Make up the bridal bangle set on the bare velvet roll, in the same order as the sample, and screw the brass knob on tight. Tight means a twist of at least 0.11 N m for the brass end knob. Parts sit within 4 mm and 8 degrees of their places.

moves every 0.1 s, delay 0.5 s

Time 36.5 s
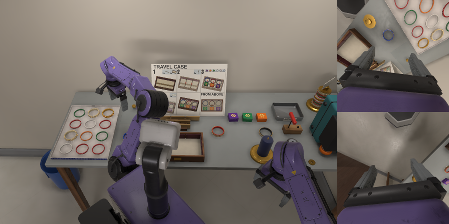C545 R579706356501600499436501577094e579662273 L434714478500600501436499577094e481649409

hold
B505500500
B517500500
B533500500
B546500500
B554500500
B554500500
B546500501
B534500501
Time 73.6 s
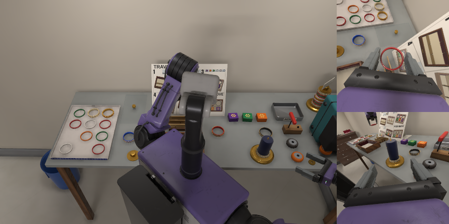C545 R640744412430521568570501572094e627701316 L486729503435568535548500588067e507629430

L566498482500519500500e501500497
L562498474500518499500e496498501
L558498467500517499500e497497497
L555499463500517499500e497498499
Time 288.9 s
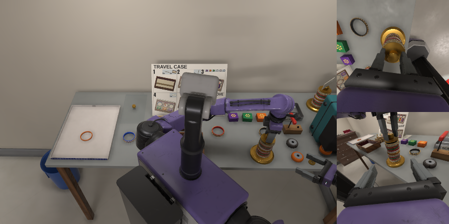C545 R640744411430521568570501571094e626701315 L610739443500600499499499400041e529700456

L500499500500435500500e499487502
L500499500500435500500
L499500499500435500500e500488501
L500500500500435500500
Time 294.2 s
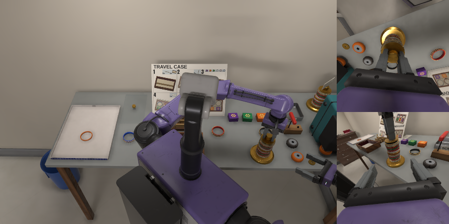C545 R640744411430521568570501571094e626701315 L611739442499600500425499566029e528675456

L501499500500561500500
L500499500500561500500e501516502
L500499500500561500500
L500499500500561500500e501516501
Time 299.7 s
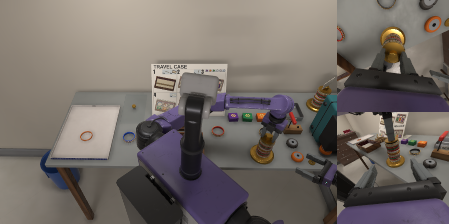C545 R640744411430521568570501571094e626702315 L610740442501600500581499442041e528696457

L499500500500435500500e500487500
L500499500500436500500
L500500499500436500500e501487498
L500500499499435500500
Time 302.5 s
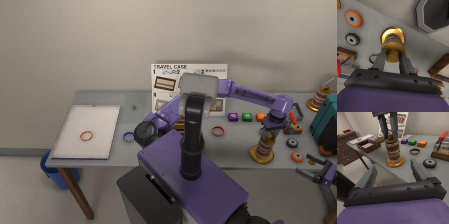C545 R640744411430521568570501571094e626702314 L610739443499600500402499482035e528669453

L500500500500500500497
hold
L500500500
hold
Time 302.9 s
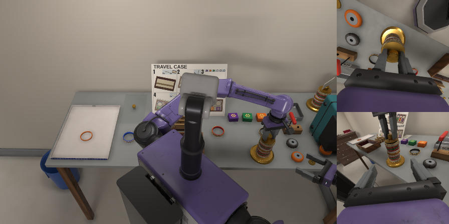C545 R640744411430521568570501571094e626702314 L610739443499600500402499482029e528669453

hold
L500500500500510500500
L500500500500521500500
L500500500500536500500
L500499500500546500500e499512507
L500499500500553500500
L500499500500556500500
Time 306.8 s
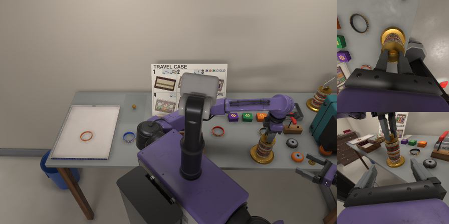C545 R640744411430520568570501571094e626702315 L610740443500600499473499404029e529704455

hold
hold
hold
hold
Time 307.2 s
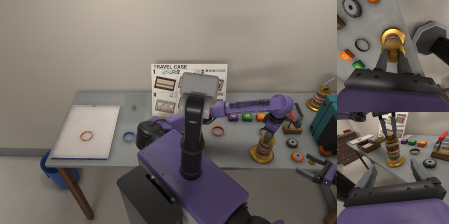C545 R640744411430521568570501571094e626701315 L610740443499600499430499429028e530706454

hold
hold
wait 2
L500499500500500500513
hold
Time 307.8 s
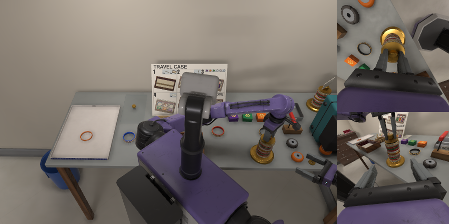C545 R640744411430521568570501571094e626701315 L610740443499600500423499436028e530707453

L500500500
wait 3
L499500500500489500500
L499499500500477500500
L500499501500460500500e499493504
L500499501500447500500
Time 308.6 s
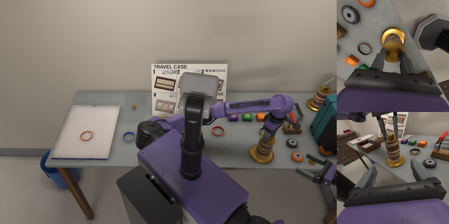C545 R640744411430521568570501571094e626701315 L610739443499600500423499436041e530707453

L500500501500439500500e498490505
L500500501500436500500
L500500500500436500500e497489505
L500500500500435500500
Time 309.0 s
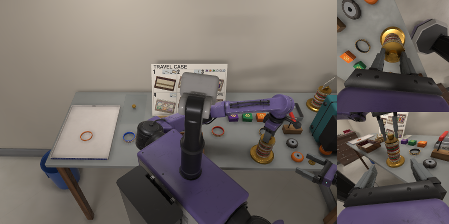C545 R640744411430521568570501571094e626701315 L610739443499600499440499420041e530705454

L500500500500435500500e498488504
L500499500500435500500
L499500500500435500500e498487504
L499500500500435500500
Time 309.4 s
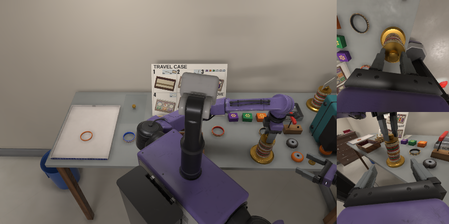C545 R640744411430521568570501571094e626701315 L610739443500600499509499400041e529701456

L500500501500435500500e500487502
L500500500500435500500
L500500500500435500500e499487501
L500500500500435500500
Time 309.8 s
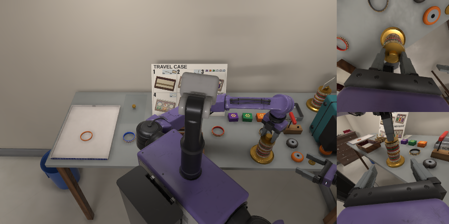C545 R640744411430521568570501571094e626701315 L610739442500600499569499427041e529698457

L499500500500436500500e499488501
L499499501500436500500
L499500501500435500500
L499499501500435500500e498486500
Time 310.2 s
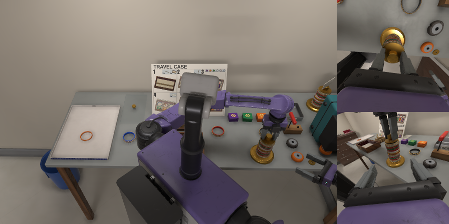C545 R640744411430521568570501571094e626701315 L610740442501600500600499505041e528691458

L499499500500435500500
L499499499499435500500
L500500500499435500500e499486498
L500500500500435500500
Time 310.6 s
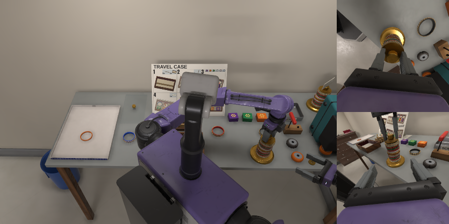C545 R640744411430521568570501571094e626701315 L610740442501600501568499573041e527686459

L500500500500435500500e500486496
L500500499500435500500
L500499499500435500500e500485495
L500499500500435500500
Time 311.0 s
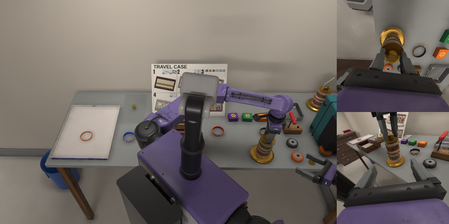C545 R640744411430521568570501571094e626701315 L610740442500600501498499600041e527681458

L500499500500435500500e501486494
L500500500500437500500
L501499500500446500500
L501499501500458500500
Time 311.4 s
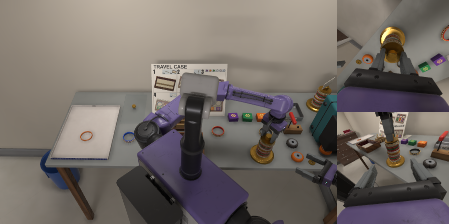C545 R640744411430521568570501571094e626702314 L610740442499600501429499571041e527676456

L500499501500475500500
L500500500500488499500
hold
L500500500
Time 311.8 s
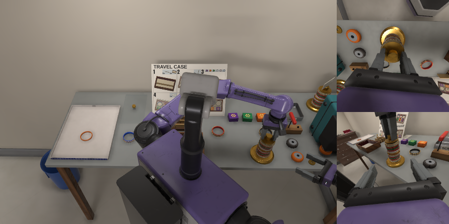C545 R640744411430521568570501571094e626701315 L610740443499600500400499505041e528671454

hold
hold
L500500500500500500497
hold
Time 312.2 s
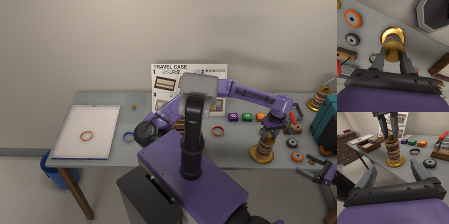C545 R640744411430521568570501571094e626701315 L610740443500600500402500482041e528669453

L500500500500500500497
hold
L500500500500500500497
Le500504502
L500500500500500500497
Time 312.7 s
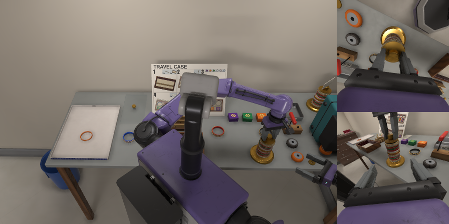C545 R640744411430521568570501571094e626701315 L610740443500600500402500482038e528668453

hold
L500500500500500500497
hold
L500500500500500500497
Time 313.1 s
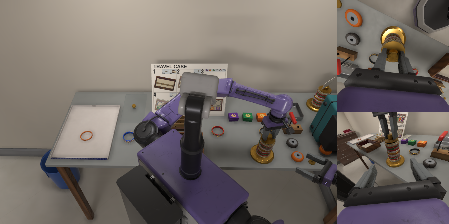C545 R640744411430521568570501571094e626701315 L610740443500600500402500482034e528669453

hold
hold
hold
L500500500500509500500
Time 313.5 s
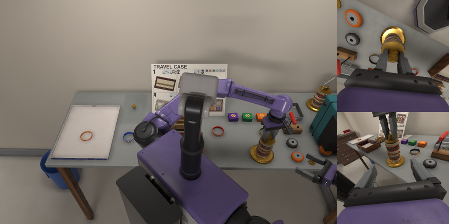C545 R639744411430521568570501571094e626702315 L610740443500600500402500482028e528670453

L500500500500519500500
L500500500500532500500
L500500500500542500500e500510505
L500500500500548500500
L500500500500551500500e501515506
L500499500500551500500
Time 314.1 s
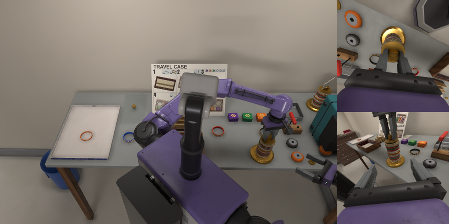C545 R640744411430521568570501571094e626702314 L610740443500600500401500487028e528669453

L499499500500551500500e499514506
L499499500500551500500
L499500500500552500500e501514504
L499500500500552500500
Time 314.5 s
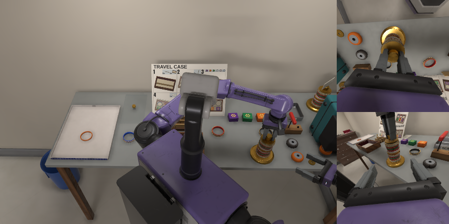C545 R640744411430521568570501571094e626701314 L611740443500600500406500535028e528672455

L499499500500550500500e501514503
L499500500500543500500
L499500500500533500500
L499500501500520500500
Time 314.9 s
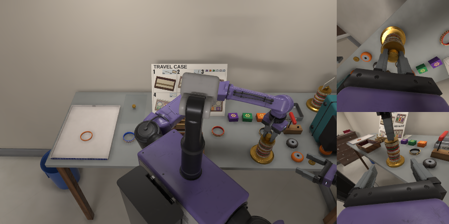C545 R640744411430520568570501571094e626702314 L611740442500600500450499586028e528678457

L499500501500510500500
hold
hold
hold
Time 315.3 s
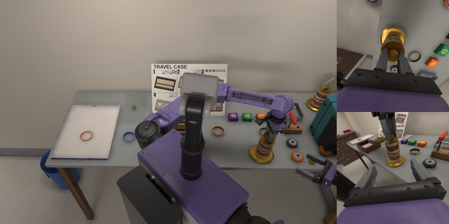C545 R640744411430520569570501571094e626702314 L611740442500600500496500600028e528681458

hold
hold
hold
hold
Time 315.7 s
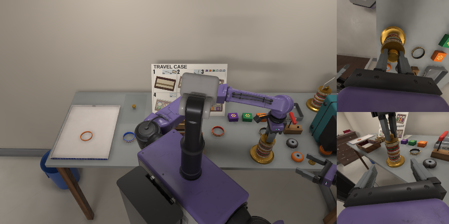C545 R640744411430520568570501571094e626702314 L611740442500600500509500600028e528682458

hold
L499500501500507500500
L498500501500516500500
L498499501500528500500e500508502
L499499501500538500500
L499499501500544500500
L499500501500546500508e500513501
L499500501500547500500
L500500501500547500500
L500500501501546500508e500512500
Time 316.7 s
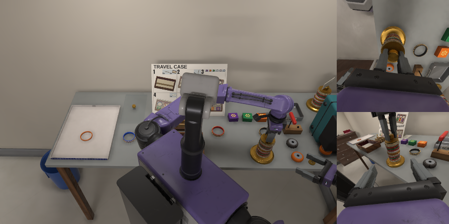C545 R640744411430520568570501571094e626702315 L611740442500600500529500596029e527684458

L500500501501546500500
L500501501500546500500
L501501501500547500500
L501501501500547500500e502511498
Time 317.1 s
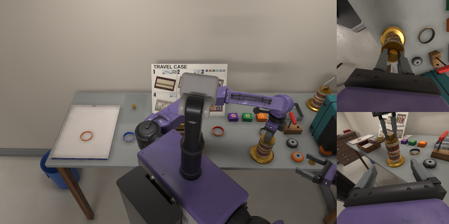C545 R639744411430521568570501571094e626702315 L610739442501600500570500572029e528687458

L501500500500546500500
L500501500500539499500
L500501500500530500500
L500501500500518500500e500508499
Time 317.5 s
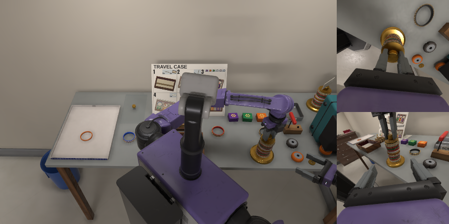C545 R639744411430521568570501571094e626701315 L610739442501600500598500519029e528691458

hold
hold
L500501499500501500500
hold
